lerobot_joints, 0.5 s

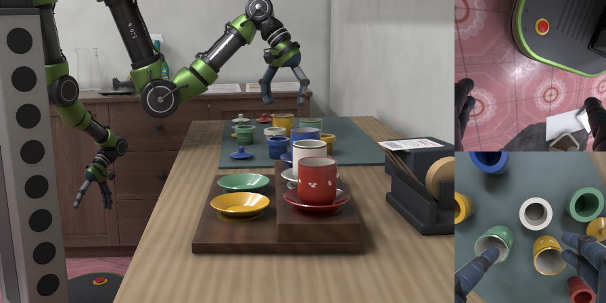R joints 30 11 122 -27 -101 -149, 433 -478 911, -1 0 -100, -29 96 0, 74, tips 0 -46 146, 12 45 147, -12 45 146. L joints 20 0 53 -4 -110 -6, 218 279 484, -28 -10 -95, -92 -23 30, 126, tips 0 75 145, 12 -74 147, -12 -74 147. Torso joints 549. Base. Camera -596 -1468 1114, 62 75 -23, 76 -65 -3
{"right_j1.pos": 29.5, "right_j2.pos": 10.7, "right_j3.pos": 122.3, "right_j4.pos": -27.3, "right_j5.pos": -100.8, "right_j6.pos": -149.3, "right_grip.pos": 59, "right_thumb_x.pos": 0.0, "right_thumb_y.pos": -46.1, "right_thumb_z.pos": 145.9, "right_index_x.pos": 11.5, "right_index_y.pos": 44.9, "right_index_z.pos": 146.6, "right_middle_x.pos": -11.5, "right_middle_y.pos": 44.7, "right_middle_z.pos": 146.5, "left_j1.pos": 20.3, "left_j2.pos": -0.4, "left_j3.pos": 52.6, "left_j4.pos": -3.9, "left_j5.pos": -109.5, "left_j6.pos": -5.9, "left_grip.pos": 100, "left_thumb_x.pos": 0.0, "left_thumb_y.pos": 75.2, "left_thumb_z.pos": 145.4, "left_index_x.pos": 11.5, "left_index_y.pos": -74.1, "left_index_z.pos": 146.5, "left_middle_x.pos": -11.5, "left_middle_y.pos": -74.1, "left_middle_z.pos": 146.5, "t1.pos": 548.8, "forward.pos": 0.0, "left.pos": 0.0, "turn_left.pos": 0.0}

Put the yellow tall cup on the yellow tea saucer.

{"right_j1.pos": 21.8, "right_j2.pos": 11.6, "right_j3.pos": 119.9, "right_j4.pos": -28.1, "right_j5.pos": -100.1, "right_j6.pos": -146.3, "right_grip.pos": 59, "right_thumb_x.pos": 0.0, "right_thumb_y.pos": -46.1, "right_thumb_z.pos": 145.9, "right_index_x.pos": 11.5, "right_index_y.pos": 44.7, "right_index_z.pos": 146.7, "right_middle_x.pos": -11.5, "right_middle_y.pos": 45.0, "right_middle_z.pos": 146.5, "left_j1.pos": 20.3, "left_j2.pos": -0.4, "left_j3.pos": 52.7, "left_j4.pos": -3.9, "left_j5.pos": -109.5, "left_j6.pos": -5.9, "left_grip.pos": 100, "left_thumb_x.pos": 0.0, "left_thumb_y.pos": 75.2, "left_thumb_z.pos": 145.4, "left_index_x.pos": 11.5, "left_index_y.pos": -74.1, "left_index_z.pos": 146.5, "left_middle_x.pos": -11.5, "left_middle_y.pos": -74.1, "left_middle_z.pos": 146.5, "t1.pos": 548.8, "forward.pos": -0.1, "left.pos": -0.1, "turn_left.pos": 0.0}
